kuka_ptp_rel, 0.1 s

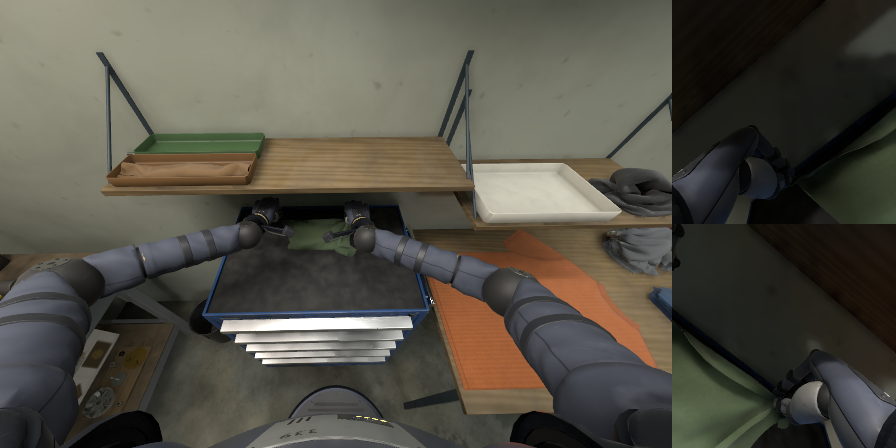R joints 50 23 -77 83 -12 -51 82, 668 -44 1065, 49 6 -87, 87 10 49, 0, tips 15 38 125, 22 50 126, 3 48 126, -12 47 121, -27 49 109. L joints 60 44 -90 89 -10 -42 95, 673 200 1075, 49 -4 -87, -87 7 -49, 0, tips 11 -41 124, 19 -47 125, 4 -50 126, -13 -47 121, -28 -49 109. Torso joints 937. Base. Head 0 49. Camera 128 0 1646, 66 0 -75, 0 -100 0

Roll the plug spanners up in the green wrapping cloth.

R: PTP_REL {A1 0.43, A2 -1.09, A3 -0.09, A4 -2.78, A5 1.16, A6 1.24, A7 -0.54}
L: PTP_REL {A1 0.93, A2 -1.49, A3 -1.28, A4 -2.64, A5 1.42, A6 0.78, A7 0.25}
